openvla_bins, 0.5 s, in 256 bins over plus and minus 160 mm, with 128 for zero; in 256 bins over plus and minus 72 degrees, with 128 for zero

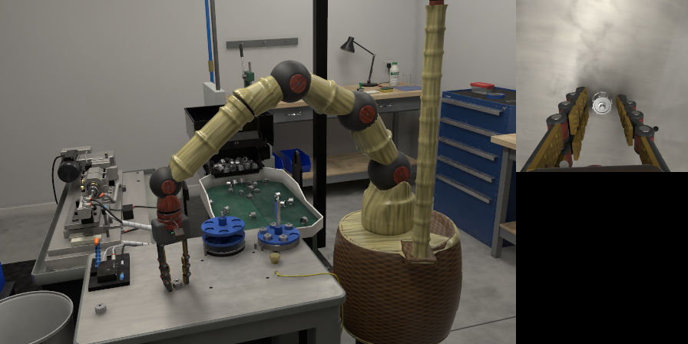R -221 291 1294, 4 95 31, 89 -18 43, 38. Base. Camera 690, -4 -95 -31

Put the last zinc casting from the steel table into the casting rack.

128 128 128 128 128 128 0 128 128 128
